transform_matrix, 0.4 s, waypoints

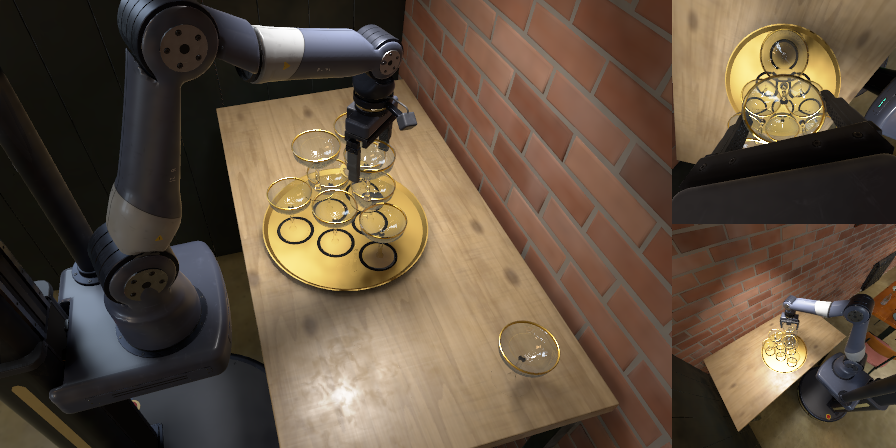R 501 136 257, 0 0 -100, -76 -64 0, 101. Base. Camera 235 -555 888, 18 64 -74, 96 -28 -1
matrix: 0.645 -0.764 -0.002 0.501 -0.764 -0.645 -0.004 0.136 0.002 0.004 -1.000 0.257; gripper: 0.101
base: 0.000 0.000 0.000

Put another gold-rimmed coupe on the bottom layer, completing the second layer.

matrix: 0.645 -0.764 -0.011 0.499 -0.764 -0.645 -0.002 0.143 -0.006 0.010 -1.000 0.251; gripper: 0.098
